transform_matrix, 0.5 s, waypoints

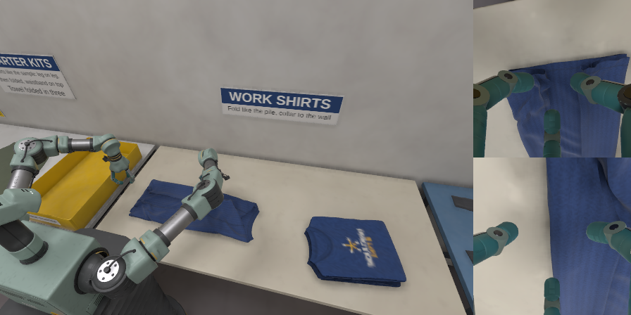R 663 -263 79, 15 7 -99, -80 59 -8, 75, tips 0 -45 147, 39 23 147, -39 23 147. L 545 162 150, 0 -1 -100, 94 35 -1, 41, tips 0 29 146, 25 -14 146, -25 -14 147. Base. Camera -140 -652 1045, 72 22 -66, 25 -97 -4
right matrix: -0.576 -0.802 0.155 0.663 -0.803 0.591 0.074 -0.263 -0.150 -0.082 -0.985 0.079; gripper: 0.075; thumb: 0.000 -0.045 0.147; index: 0.039 0.023 0.147; middle: -0.039 0.023 0.147
left matrix: -0.351 0.937 -0.004 0.545 0.936 0.351 -0.008 0.162 -0.006 -0.007 -1.000 0.150; gripper: 0.041; thumb: 0.000 0.029 0.146; index: 0.025 -0.014 0.146; middle: -0.025 -0.014 0.147
base: 0.000 0.000 0.000

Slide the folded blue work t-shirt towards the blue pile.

right matrix: -0.764 -0.630 0.139 0.592 -0.639 0.768 -0.034 -0.165 -0.085 -0.115 -0.990 0.128; gripper: 0.039; thumb: 0.000 -0.028 0.145; index: 0.024 0.013 0.145; middle: -0.024 0.014 0.145
left matrix: -0.390 0.921 -0.001 0.572 0.919 0.389 -0.069 0.155 -0.063 -0.028 -0.998 0.145; thumb: 0.000 0.028 0.146; index: 0.024 -0.014 0.146
base: 0.000 0.000 -0.001
